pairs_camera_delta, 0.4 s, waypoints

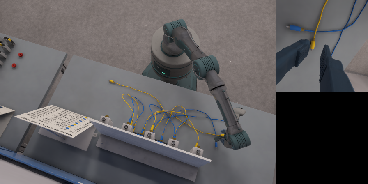R 476 226 1335, 8 3 100, 9 -100 3, 26. Base. Camera 1437, -5 -37 -93

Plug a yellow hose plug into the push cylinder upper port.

position x=+7 y=+16 z=+39 rotation rx=-0.1 ry=-1.6 rz=-4.1 | base forward=+0 left=+0 turn_left=+0.0
